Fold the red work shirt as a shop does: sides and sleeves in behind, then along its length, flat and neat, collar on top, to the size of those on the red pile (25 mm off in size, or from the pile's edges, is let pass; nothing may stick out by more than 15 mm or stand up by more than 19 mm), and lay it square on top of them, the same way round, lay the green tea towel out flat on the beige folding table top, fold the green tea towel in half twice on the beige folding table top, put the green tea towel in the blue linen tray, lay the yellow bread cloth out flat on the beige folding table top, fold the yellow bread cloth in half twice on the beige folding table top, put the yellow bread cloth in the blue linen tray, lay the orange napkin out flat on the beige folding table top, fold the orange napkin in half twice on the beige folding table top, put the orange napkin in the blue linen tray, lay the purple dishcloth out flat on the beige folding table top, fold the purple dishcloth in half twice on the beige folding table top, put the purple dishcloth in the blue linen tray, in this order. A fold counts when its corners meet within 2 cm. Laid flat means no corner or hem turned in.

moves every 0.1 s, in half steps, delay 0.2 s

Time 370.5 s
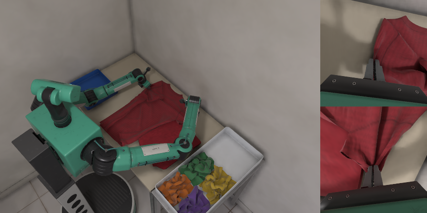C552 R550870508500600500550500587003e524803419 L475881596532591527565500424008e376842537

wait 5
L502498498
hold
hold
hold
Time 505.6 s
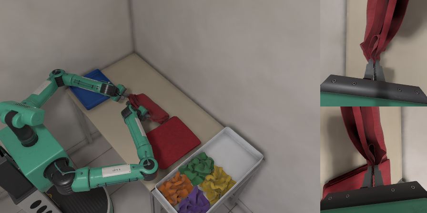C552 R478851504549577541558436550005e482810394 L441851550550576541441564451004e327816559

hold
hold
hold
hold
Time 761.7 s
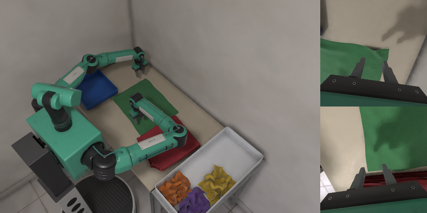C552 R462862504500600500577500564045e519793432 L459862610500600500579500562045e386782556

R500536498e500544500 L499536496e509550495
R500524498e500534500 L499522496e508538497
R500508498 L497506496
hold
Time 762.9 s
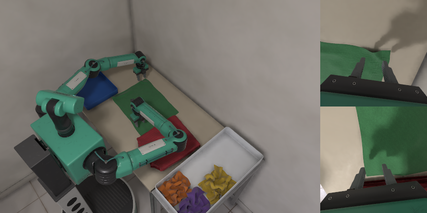C552 R464870504500600500578500563045e520804431 L463870610500600500580500560045e388792557

hold
hold
hold
hold
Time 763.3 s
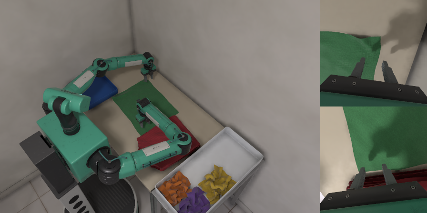C552 R471871503499600500580501560045e524804427 L474871609499600500582501557045e398792559

hold
hold
hold
hold
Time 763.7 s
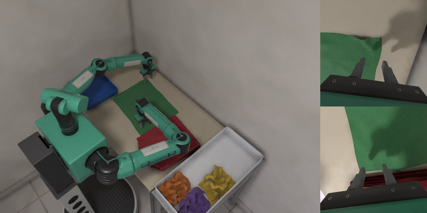C552 R471871503500600500580500560045e524804427 L473871609500600500582500557045e397792559

hold
hold
R498504498
R492510497500498500500
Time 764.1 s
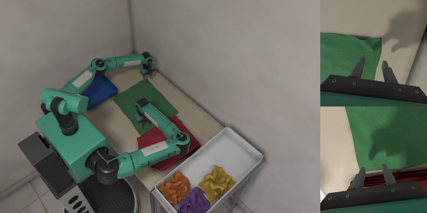C552 R470871503500600500580500560045e524804427 L473871609500600500582500557045e397792559

R483520496500496500500
R479528497500494500500
R477532497
R477530497500496500500
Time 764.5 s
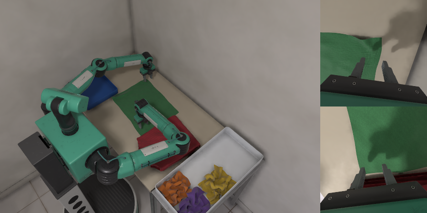C552 R468874502500600500579500562045e523805428 L473871609500600500582500557045e397792559

R481522496500496500500
R490514497
R495506497502498500500
R497502496
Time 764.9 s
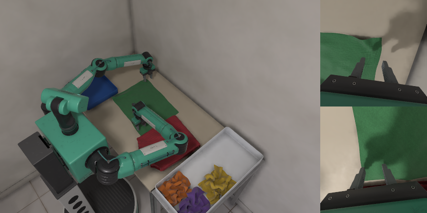C552 R464880502500600499577501564045e521809430 L473871609500600500582500557045e397792559

hold
hold
hold
R500502498
R500508498
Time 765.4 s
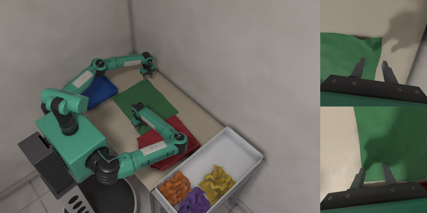C552 R464881502500600500576500564045e521810430 L473871609500600500582500557045e397792559

R500510498
R500510498
R500510498
R500510498
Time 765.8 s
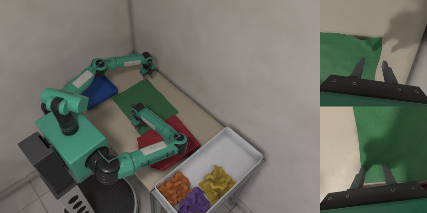C552 R464882502500600500576500564045e521811430 L473871609500600500582500557045e397792559

R500498498
hold
hold
hold
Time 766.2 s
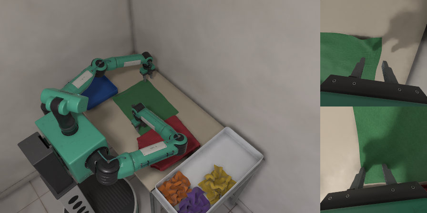C552 R464883502500600500576500564045e521811430 L473871609500600500582500557045e397792559

hold
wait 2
R501498496
R503498494
R505500491
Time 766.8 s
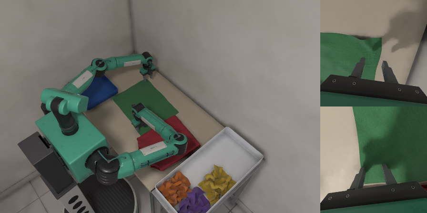C552 R464883502500600500576500564045e521811430 L473871609500600500582500557045e397792559

R507500489
R509498489
R509496489
R509494491
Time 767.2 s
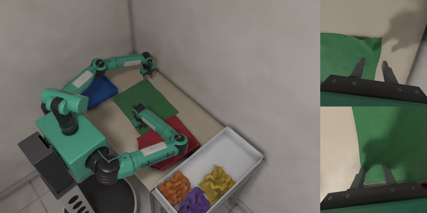C552 R465883501500600500576500564045e522811428 L473871609500600500582500557045e397792559

R505482493
R501472496
R499468496
R497472496
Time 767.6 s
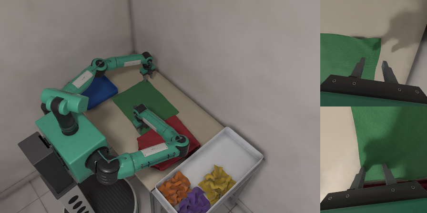C552 R467880499500600500576500564045e523809426 L473871609500600500582500557045e397792559

R498480498
R500488500
R500494498
hold
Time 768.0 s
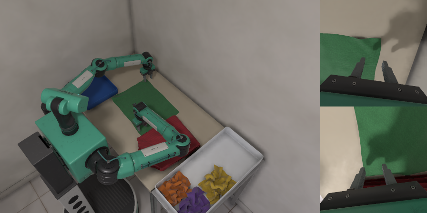C552 R467876499500600500577500564045e523807426 L473871609500600500582500557045e397792559

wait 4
R500500498
hold
hold
hold
R500498502 L491496491
